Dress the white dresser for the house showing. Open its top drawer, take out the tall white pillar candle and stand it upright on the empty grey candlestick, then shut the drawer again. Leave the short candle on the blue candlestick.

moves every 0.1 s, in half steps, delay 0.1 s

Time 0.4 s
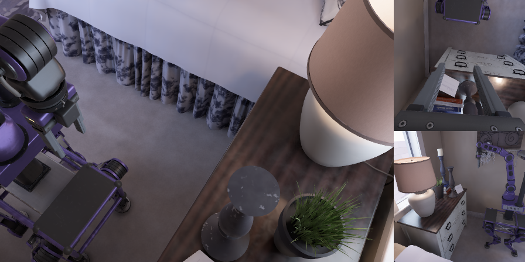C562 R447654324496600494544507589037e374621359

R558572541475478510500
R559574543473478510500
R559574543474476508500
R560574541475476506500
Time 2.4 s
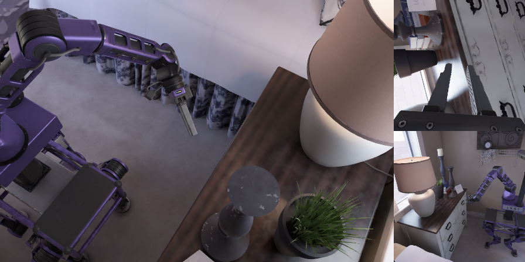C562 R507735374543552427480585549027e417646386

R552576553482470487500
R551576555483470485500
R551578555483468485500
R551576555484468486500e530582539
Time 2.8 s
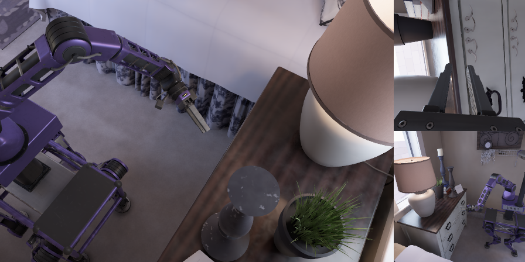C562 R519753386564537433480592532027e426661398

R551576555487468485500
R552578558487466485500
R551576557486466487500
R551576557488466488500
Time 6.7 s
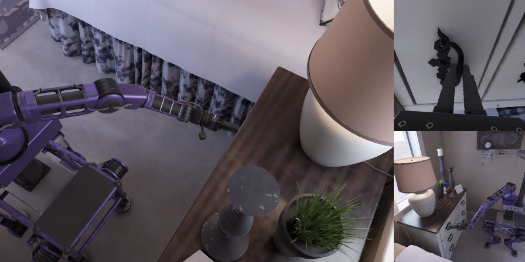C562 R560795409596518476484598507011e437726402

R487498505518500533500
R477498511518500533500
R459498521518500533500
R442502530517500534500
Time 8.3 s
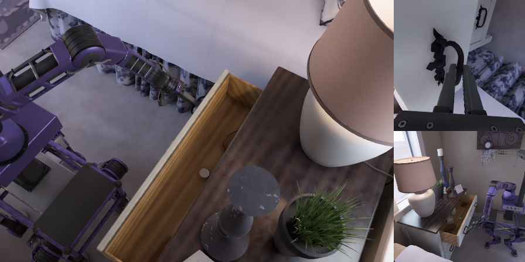C562 R509793439571570491436569535011e429676408

R418510548502498505500
R427510543
R445510532
R460510523
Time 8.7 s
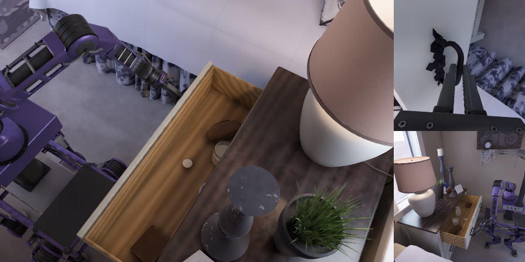C562 R493793448570571491436568535011e424673414

R479508512
hold
hold
R494506504498498504521
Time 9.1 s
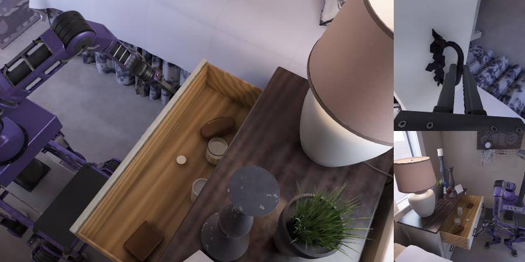C562 R488793450570571491436568535011e423673415

hold
hold
hold
R498498499
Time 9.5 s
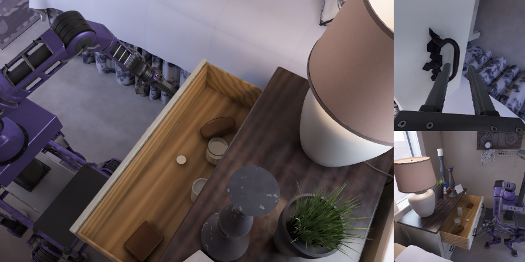C562 R488794451569572492435567534032e423673415

R484484501
R467464504
R453444500490502502500
R452430489480506504540
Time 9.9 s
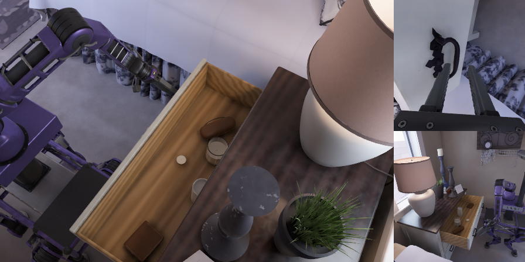C562 R484790451569572492434567534032e421669415

R460418472473506505540
R470410455469506510540
R484412440467506513527
R498418428466504515500
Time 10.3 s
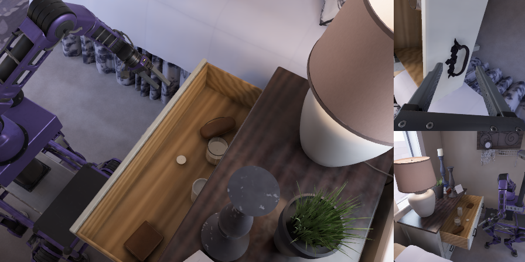C562 R475770444565572474432570522075e412653410

R513428420467502518500
R524438412469502519500
R531452406469502519500
R538464405468502520500
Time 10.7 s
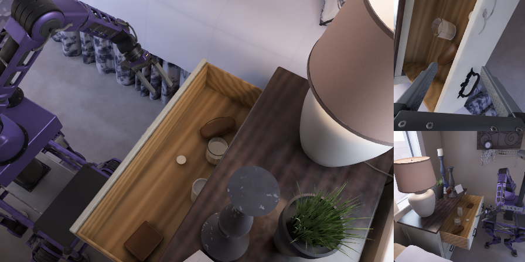C562 R477756429557571459424565509080e410647403

R543480403468502520500
R548492403470500521500
R551504405470500521500
R553512406471500520500e543536478
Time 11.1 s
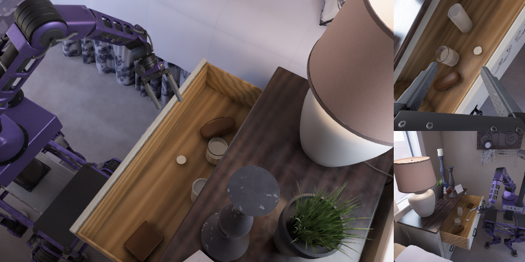C562 R487751408545568442415552495080e415648396

R552524412473498520500
R552530412474498519500
R551538416474498519500
R548542416475496519500
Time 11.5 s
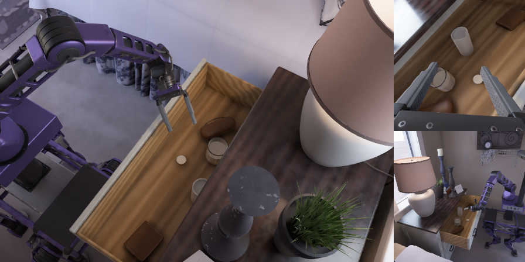C562 R498756388536561429408536485080e425658393

R545546417475496521500
R543550418475494521500
R537552422475494521500
R530548428475494519500
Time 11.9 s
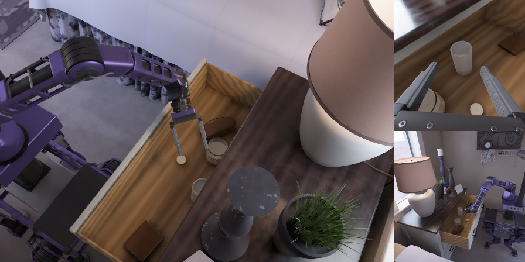C562 R508766369528551419404517477080e435672391

R518536442480494515500
R508522460484494510500
R502510481
hold
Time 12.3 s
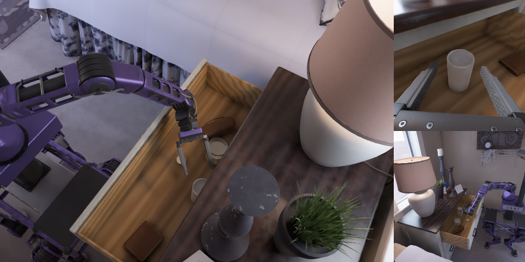C562 R513774356526541413404501472080e439684389

R500498500500500500500
R502500501
hold
R501504498
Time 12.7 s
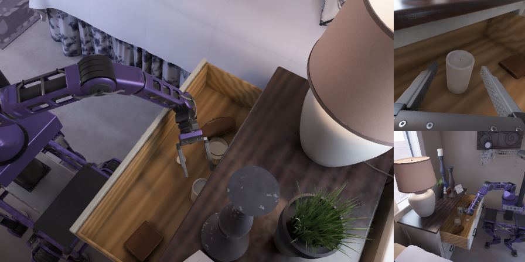C562 R513775356526541413404500471080e440685389

R502518490
R506534478
R508546464
R513550453
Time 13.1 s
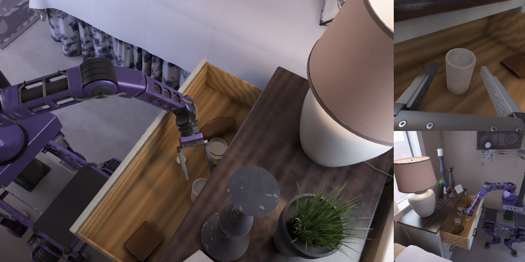C562 R514779353526541413404500471080e441688389

R516544448
R515532450
R512522459
R510516469
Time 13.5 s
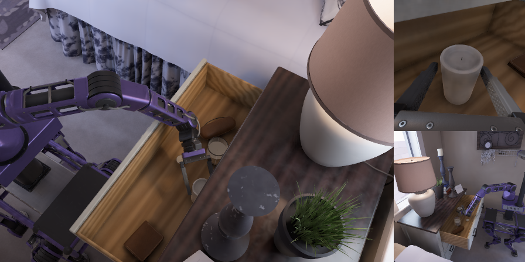C562 R517788342526541412404500472080e443696384

R503508484
R501502494
hold
R500500500500500500460
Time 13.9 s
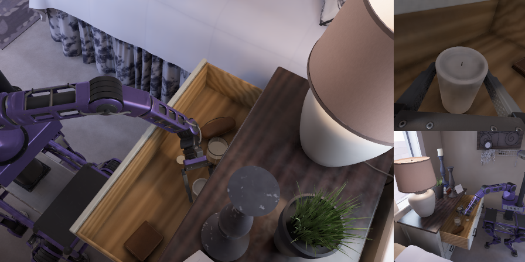C562 R518790338526541413404500471080e444698382

R500500500500500500460
R500500500500500500460
R500500500500500500490
R499498502500500500490
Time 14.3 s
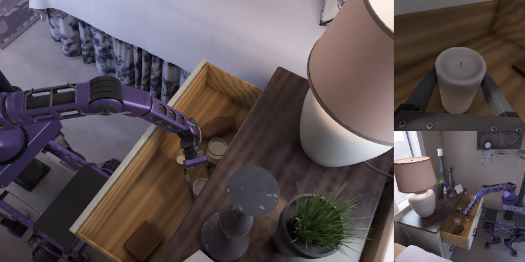C562 R518790338526541413404500472065e444698382

R496484503500500500490e499484493
R491468505500500500490
R476452509
R460442519
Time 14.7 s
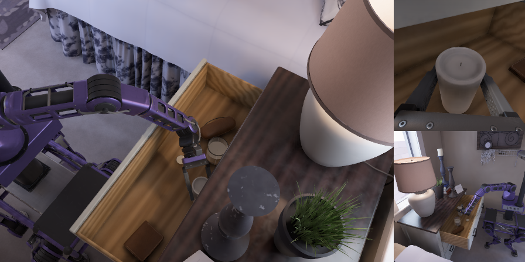C562 R515784339526541413404500471065e443691382

R457444522500502500500
R463456518
R478474509
R492490503
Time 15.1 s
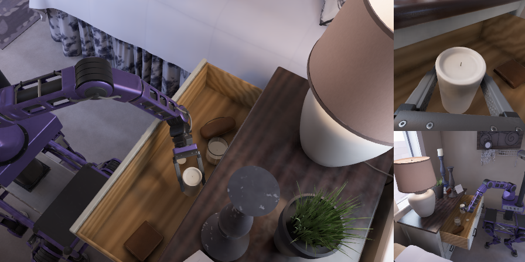C562 R508775343526541413404500472065e440680383

hold
hold
R489476510
R478450518500498500500
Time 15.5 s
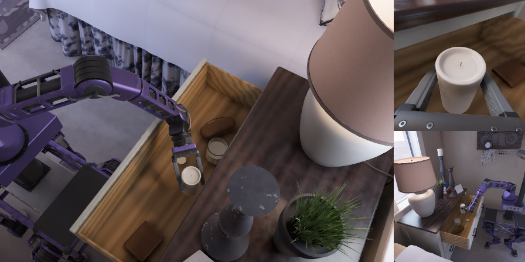C562 R507775343525541412404500472065e439679384

R474422517500496500500
R479404508500496500500
R484392501500496500500
R494390495500494500500
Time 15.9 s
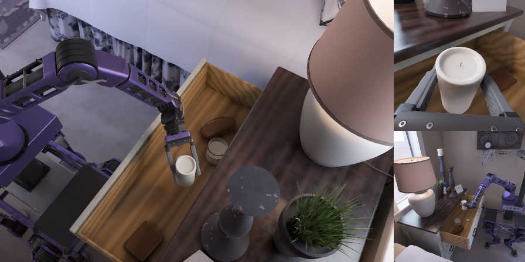C562 R502753346529541414405500468065e429660383

R501390487500494500500
R505388485500494500500
R509390485498494499500
R513390486498494499500e455450474
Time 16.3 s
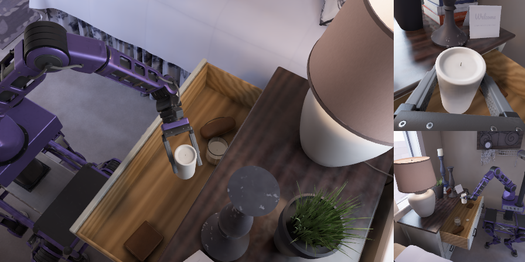C562 R503732343533541415407500464065e421648380

R514390484500492500500
R515390483500492500500
R518392486500492500500
R518392484500492500500
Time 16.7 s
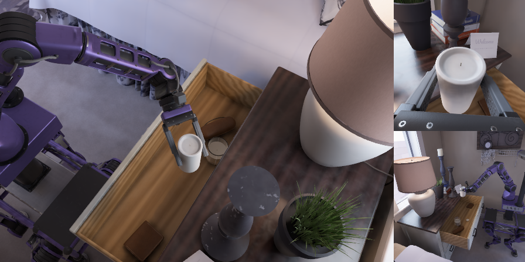C562 R507706340538541417409500458065e408636374

R517390482498492499500
R519392483498492499500
R520394485500490500500
R520392485500490500500
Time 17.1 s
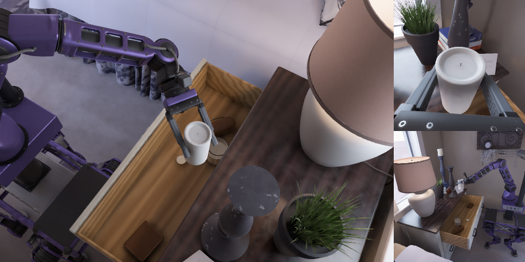C562 R511685337543541419412500453065e402632372

R519392483500490500500
R522392482498488499500
R520392481499488497500
R520392481501486498500
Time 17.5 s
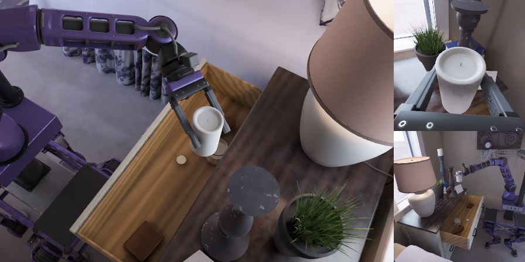C562 R516662333549541423416500446065e398629369

R522392477500486500500
R521394474498484499500
R524400472498480499500
R524402463498478499500
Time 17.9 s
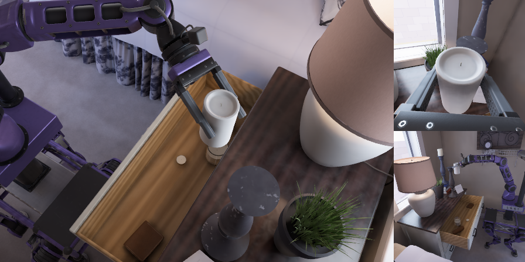C562 R521636327559541431424500435065e398630365

R529414447500474500500
R532430436500472500500
R537456422498470499500
R542482416498470499500
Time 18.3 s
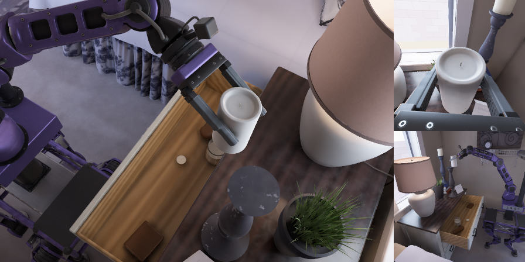C562 R528622315570542443437500422065e403633358

R536500419499474497500
R531510435499480497500
R524510449498488499500
R520512463499492502500
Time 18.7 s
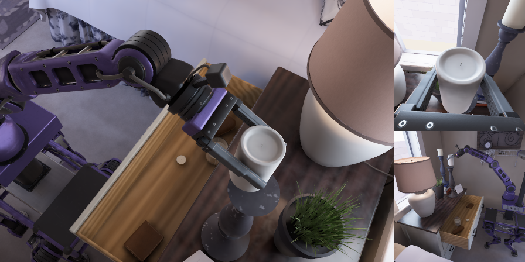C562 R536623298580541456452500412065e412642344

R511506481
hold
R499498502
hold
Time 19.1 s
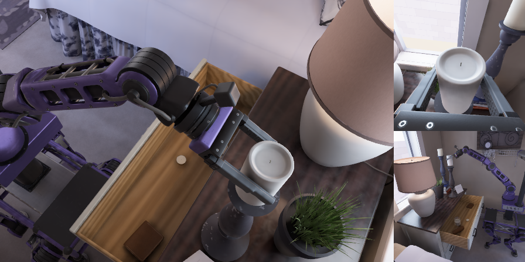C562 R537624295581541458454500411065e416646343

R500500500
R503506504
R506516505
R505518503
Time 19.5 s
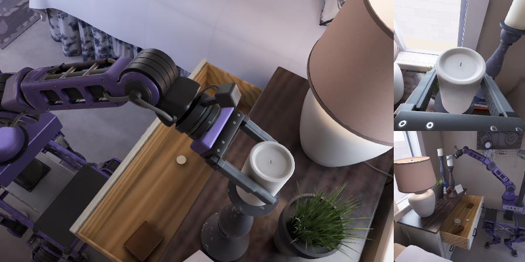C562 R538625296581541458454500411065e415646343

R502514501
R499512502
R499510502500498500500
R499506502
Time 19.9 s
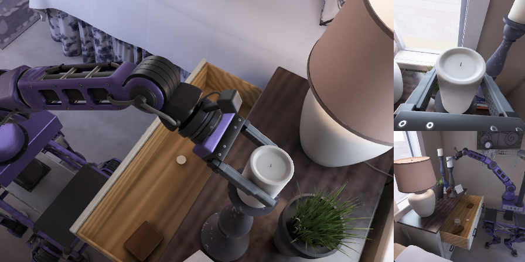C562 R539629296581541458454500411065e411642342

R500508500
hold
hold
R500504500500500500515
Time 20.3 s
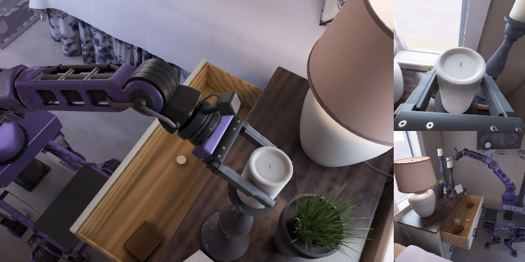C562 R539630296581541458454500411065e410642342

hold
hold
R500500500
R496500503
R481498511
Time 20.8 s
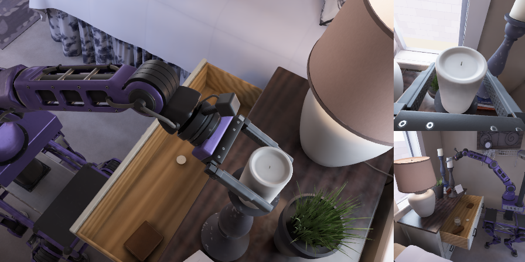C562 R539630296581541458454500411080e409641342

R462494520
R436492534499502502500
R421502545500504504500
R430532555500508509500
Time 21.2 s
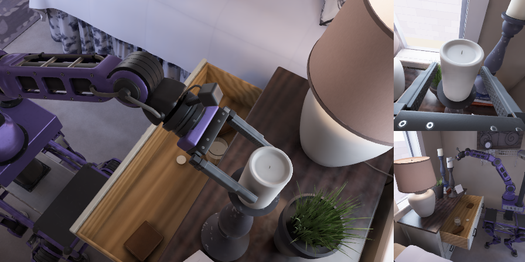C562 R528629302581541457453499412080e392629348

R453568558499510513500
R469588561499508511500
R472588560501506507460
R473590558499504506460
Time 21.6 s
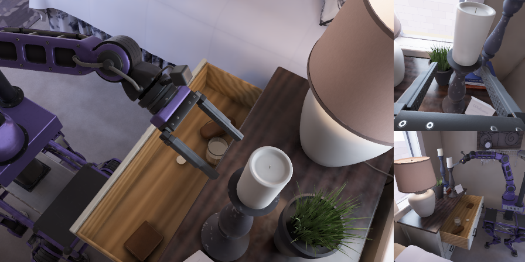C562 R519641313576545453449496414080e384624355

R475592559499504506460
R472590560500504504460
R472590560500502504460
R470590559500502504470
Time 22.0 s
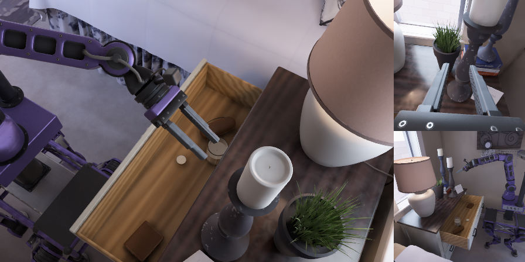C562 R512661326572548450446493416030e379622361

R468588558
R466588559503500504500
R464588558
R464586558501502503500
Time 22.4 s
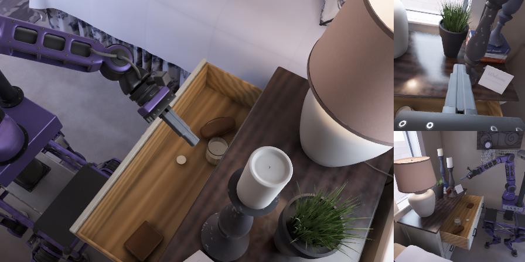C562 R505681339571549450446492416000e376621364

R461586559
R457586559
R456584557501500503500
R455584558
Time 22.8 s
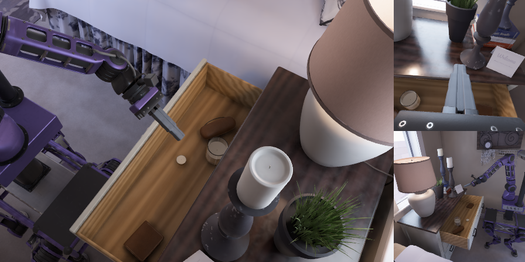C562 R496700352570550449446492416000e378622367

R451582557
R449582558
R447580557502500501500
R445580556
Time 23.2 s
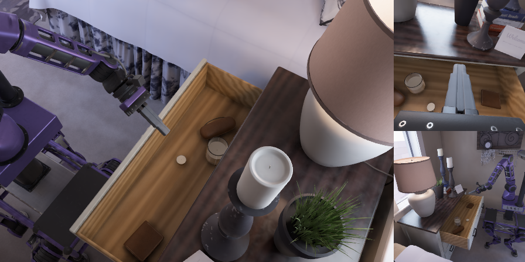C562 R483720366570551450446491416000e386624371

R442580552501498503500e550520517
R440580552e557526520
R439580549e561534531
R440582552
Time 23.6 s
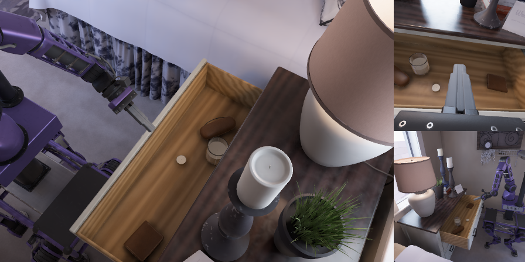C562 R472735376570552451447491416000e395628374

R440584547
R443588542502498501500
R452592537
R467598529
